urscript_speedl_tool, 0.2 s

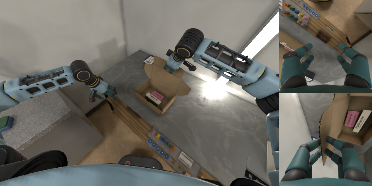R 173 344 444, 5 83 55, -60 47 -65, 0, tips 18 -5 130, 19 8 130, -19 3 129, -19 -10 130. L -182 472 338, 23 96 14, -97 20 15, 64, tips 19 40 131, 19 -41 131, -19 -40 131, -19 40 131. Base. Head 7 53. Camera 619, 0 80 60, 100 0 0

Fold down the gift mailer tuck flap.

speedl(in_tool([-0.001, 0.041, -0.001, 0.54, 0.00, -0.21]), a=5) # right
rq_move(255) # right
set_thumb([0.000, 0.000, 0.000]) # right
set_index([0.000, 0.000, 0.000]) # right
set_middle([0.000, 0.000, 0.000]) # right
set_ring([0.000, 0.000, 0.000]) # right
speedl(in_tool([0.000, 0.000, 0.000, 0.00, 0.00, 0.00]), a=5) # left
rq_move(108) # left
set_thumb([0.000, 0.000, 0.000]) # left
set_index([0.000, 0.000, 0.000]) # left
set_middle([0.000, 0.000, 0.000]) # left
set_ring([0.000, 0.000, 0.000]) # left
set_base([0.000, 0.000, 0.00])
set_head([0.00, 0.00])
